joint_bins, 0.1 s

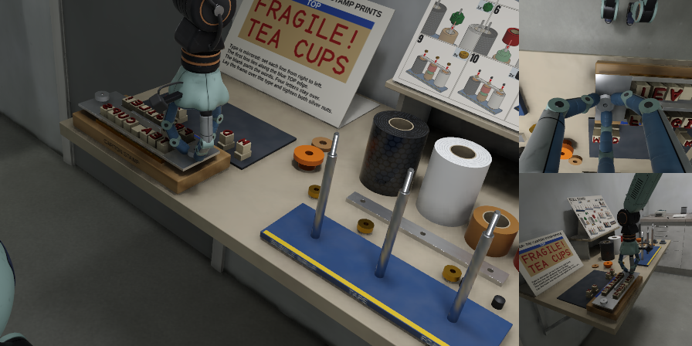R joints 14 14 122 4 34 -82, 363 -99 62, 0 0 -100, 43 90 0, 19, tips 0 -18 145, 15 8 145, -14 10 145. Torso joints 230. Base. Camera -232 -695 589, 66 50 -56, 66 -74 11

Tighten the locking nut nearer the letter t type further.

128 128 128 128 128 141 8 128 128 128 128 128 128 128 128 128 128 128 128 128
